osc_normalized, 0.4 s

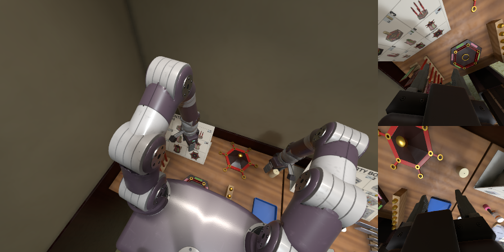R 462 -284 998, -1 1 -100, 51 -86 -2, 69. L 359 182 1127, -1 4 -100, -67 -74 -2, 57. Base. Camera 10 28 1820, 53 23 -81, 39 -92 0

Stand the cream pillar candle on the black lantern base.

[0.285, -0.371, -0.345, 0.002, -0.008, 0.299, -0.40, -0.091, 0.145, -0.038, 0.012, 0.021, -0.436, 0.01, 0.000, 0.000, 0.000]
